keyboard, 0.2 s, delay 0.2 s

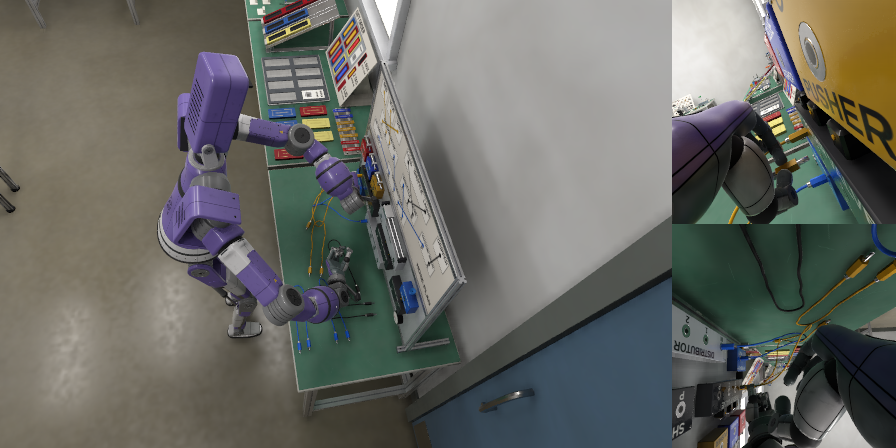R 160 1430 780, 37 -39 84, -43 73 53, 6, tips 18 32 106, 18 62 107, 6 44 74, -10 41 66. L 192 1428 1051, 15 91 38, 19 35 -92, 1, tips 18 -34 107, 19 -55 108, 7 -45 63, -10 -44 55. Base. Camera 1576, 7 85 52, 100 -8 0

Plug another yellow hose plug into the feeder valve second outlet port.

L> d3 r1 s1 x1
